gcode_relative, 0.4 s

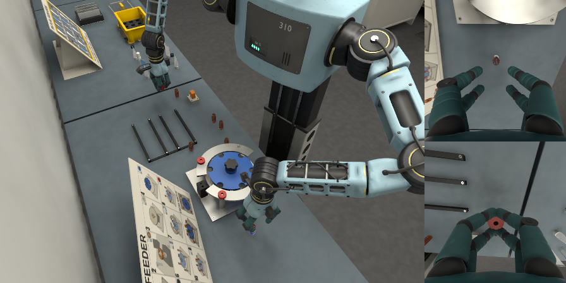R 182 -486 943, 0 0 -100, -20 -98 0, 0, tips 19 -4 131, 19 7 130, -19 7 131, -19 -4 130. L 390 208 964, 0 0 -100, -95 31 0, 40, tips 19 28 131, 19 -29 131, -19 -28 131, -19 28 131. Base. Camera 742 396 1753, -46 -47 -76, -70 71 -2

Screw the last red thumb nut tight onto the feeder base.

T1 G91 G1 X17.3 Y47.4 Z6.2 A-0.2 B0.0 C15.0 S0.0
T2 G91 G1 X-0.1 Y0.3 Z0.0 A0.0 B0.0 C0.0 S40.3
